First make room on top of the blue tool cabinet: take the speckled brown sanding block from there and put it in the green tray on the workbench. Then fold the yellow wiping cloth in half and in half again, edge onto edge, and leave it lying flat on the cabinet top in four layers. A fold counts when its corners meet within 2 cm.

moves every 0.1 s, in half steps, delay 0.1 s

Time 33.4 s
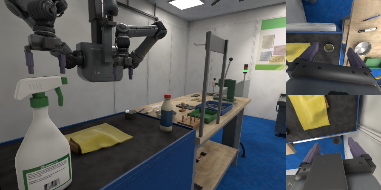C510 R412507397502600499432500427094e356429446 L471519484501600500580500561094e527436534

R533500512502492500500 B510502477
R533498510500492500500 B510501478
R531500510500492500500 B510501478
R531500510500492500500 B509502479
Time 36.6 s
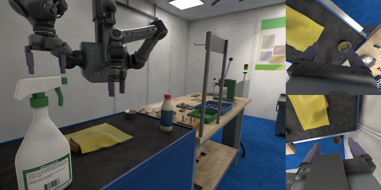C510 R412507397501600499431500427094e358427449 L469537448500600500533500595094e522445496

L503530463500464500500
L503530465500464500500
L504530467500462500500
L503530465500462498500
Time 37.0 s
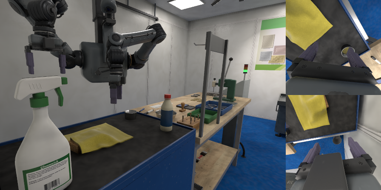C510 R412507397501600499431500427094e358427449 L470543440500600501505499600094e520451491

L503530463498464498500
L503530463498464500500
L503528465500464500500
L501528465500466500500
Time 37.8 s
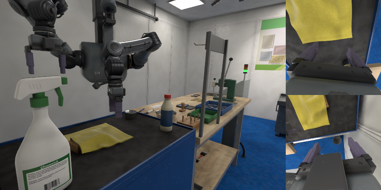C510 R412507397501600499431500427094e358427449 L471556425500600501453500588094e512464483

L500524471500472500500
L501520473500474500500
L501520475498474500500
L502520477498476498500
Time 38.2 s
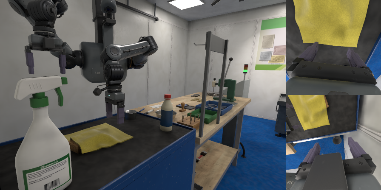C510 R412507397501600499431500427094e358427449 L471561420500600501435499576094e508470480

L502518479500480498500
L502510487500488500500
hold
hold
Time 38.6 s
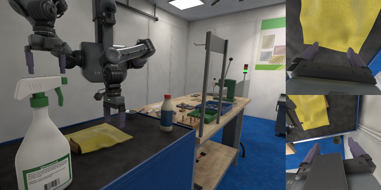C510 R412507397501600499431500427094e357427449 L471564416500600501426500567094e504474478

hold
hold
L498504498
L497508496
L497510496
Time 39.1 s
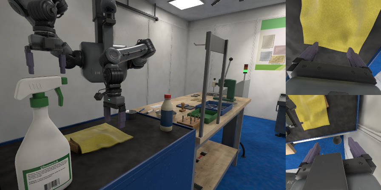C510 R412507397501600499431500427094e357427449 L471564416500600501426500567094e504474478

L497510496
L497510496500502500500
L498510498
L500512498
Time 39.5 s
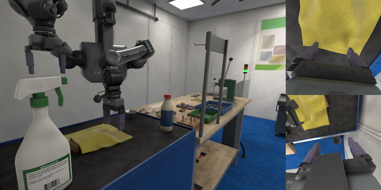C510 R412507397501600499431500427094e357427449 L470566415500600501427500568094e503476478

L500512500
L500512500
L500512500
L500512500
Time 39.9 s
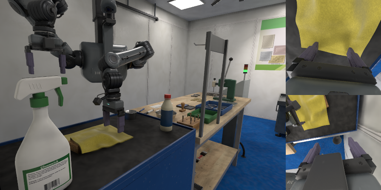C510 R412507397501600499431500427094e357427449 L470569415500600501427500568094e502477477

L500510500
L500508500
L500508500
L500508500
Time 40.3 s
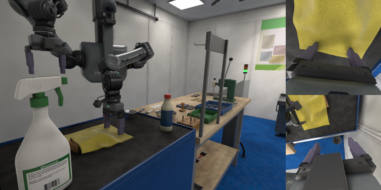C510 R412507397501600499431500427094e357427449 L470571415500600501427500568094e502478477

L500500500
hold
hold
hold
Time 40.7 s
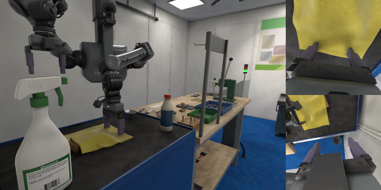C510 R412507397501600499431500427094e357427449 L470571415500600501427500568094e502479477

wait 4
L500502502500498500500
L501504504
L504504509500500500500
L507504515
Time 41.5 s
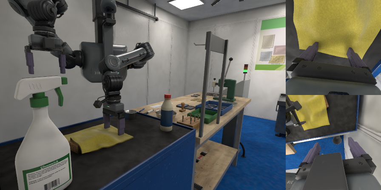C510 R412507397501600499431500427094e357427449 L470572416500600500426500568094e502479477

L510504518
L510504520
L511504522
L511504522
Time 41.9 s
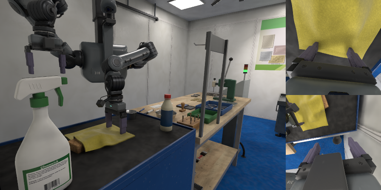C510 R412507397501600499431500427094e357427449 L472572419500600500426500568094e507478478

L511504524
L511504524
L511504524
L513504526
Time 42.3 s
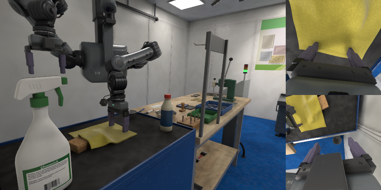C510 R412507397501600499431500427094e357427449 L474572424500600500426500568094e513477480

L513504526
L513504524
L511504524
L511504524
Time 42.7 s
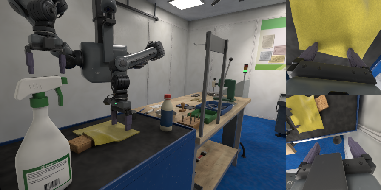C510 R412507397501600499431500427094e357427449 L477572428500600500426500568094e519476482

L511504524
L511504522
L510504520
L510504518
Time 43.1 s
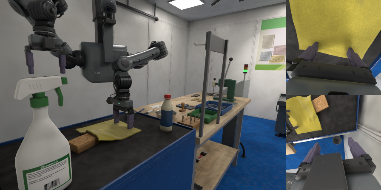C510 R412507397501600499431500427094e357427449 L479572433500600500426500568094e523475484

L509504516
L507504513
hold
hold
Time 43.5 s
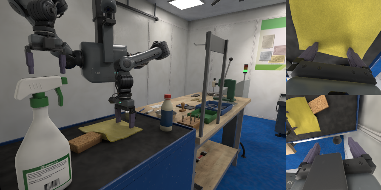C510 R412507397501600499431500427094e357427449 L480572435500600500426500568094e526475485

L500500502
L498480500
L495458495e493464504
L486452480496498503500e484454503
L477460466493496504500
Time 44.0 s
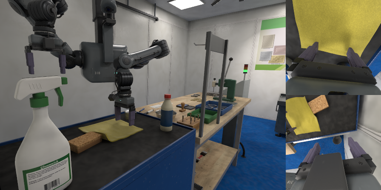C510 R412507397501600499431500427094e357427449 L480567435500600501426500568094e525472486

L469468449485494509500
L460470431478492514500
L453474418475492517500
L448480412473490520500
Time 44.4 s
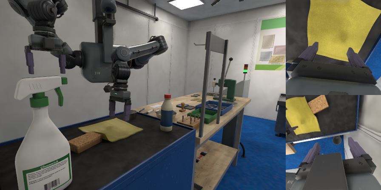C510 R412507397501600499431500427094e358427449 L473559424494599490423502564094e522468485

L451488416473490520500
L456494421475492517500
L459500429477494517500
L460504434479494516500
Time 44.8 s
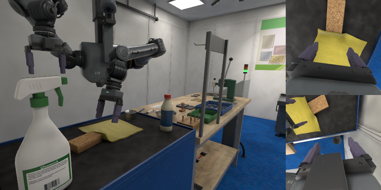C510 R412507397501600499431500427094e358427449 L463556406482594471419502559094e519473483

L464508440481494516500
L467510445480494514500
L472512453482494512500
L478512462486496511500
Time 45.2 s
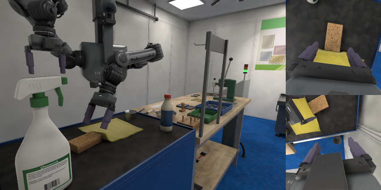C510 R412507397501600499431500427094e358427449 L454558393473586457416501555094e516480481

L487508478491498508500
L496504493
hold
hold
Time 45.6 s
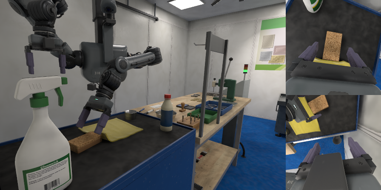C510 R412507397501600499431500427094e358427449 L451560387469581450415500553094e515484480

L497508496
L496518493500500500496
L494524491
L494526491500502500494
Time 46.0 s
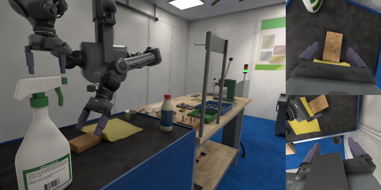C510 R412507397501600499431500427094e358427449 L451561386469581450415500553094e514485479

L494526491500502500504
L494526491500500500506
L494522491
L494518491
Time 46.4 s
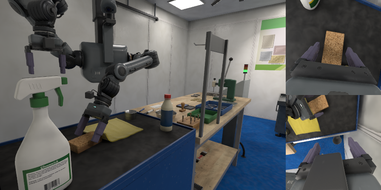C510 R412507397501600499431500427094e358427449 L450567384469581451416500554086e511489478

hold
hold
L500500500
hold
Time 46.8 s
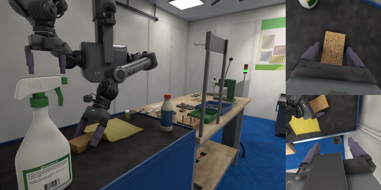C510 R412507397501600499431500427094e358427449 L449570383469581451415500553086e509491478

L500500500500500500495
hold
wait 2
L500500500500500500495
hold
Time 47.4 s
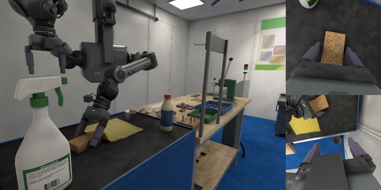C510 R412507397501600499431500427094e358427449 L449570383469581451415500553081e509491478

L500500500500500500495
hold
L500500500500500500495
hold
